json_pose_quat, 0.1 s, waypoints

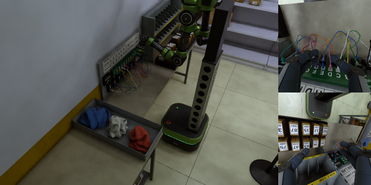R 301 -322 363, 10 46 -88, -24 87 43, 80, tips 0 -49 146, 12 48 147, -12 48 147. L 470 249 293, 12 -18 -98, 9 98 -17, 30, tips 0 23 145, 12 -24 146, -12 -23 147. Base. Camera -375 1806 1490, 35 -65 -67, -88 -48 1
{"right": {"position": [0.301, -0.322, 0.363], "rotation": [0.077, -0.106, 0.964, 0.233], "gripper": 0.080, "thumb": [0.000, -0.049, 0.146], "index": [0.012, 0.048, 0.147], "middle": [-0.012, 0.048, 0.147]}, "left": {"position": [0.470, 0.249, 0.293], "rotation": [0.065, 0.041, 0.993, -0.089], "gripper": 0.030, "thumb": [0.000, 0.023, 0.145], "index": [0.012, -0.024, 0.146], "middle": [-0.012, -0.023, 0.147]}, "base": [0.000, 0.000, 0.000]}

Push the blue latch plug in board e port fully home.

{"right": {"position": [0.300, -0.322, 0.364], "rotation": [0.078, -0.109, 0.963, 0.233], "gripper": 0.079}, "left": {"position": [0.523, 0.234, 0.270], "rotation": [0.064, 0.018, 0.997, -0.048], "gripper": 0.020, "thumb": [0.000, 0.019, 0.144], "index": [0.012, -0.019, 0.146], "middle": [-0.012, -0.019, 0.146]}}
